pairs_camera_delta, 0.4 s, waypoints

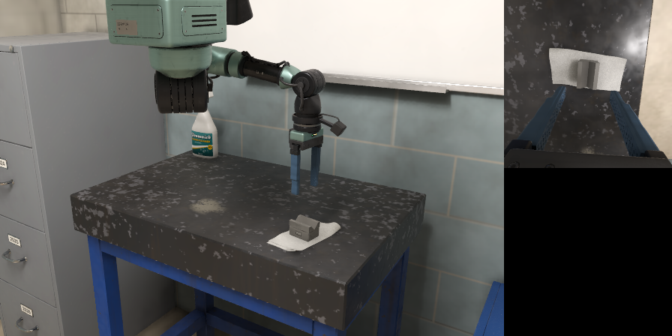R 127 41 1173, 0 95 32, -67 24 -70, 65. Camera 552, 0 -95 -32

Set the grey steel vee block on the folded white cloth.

done
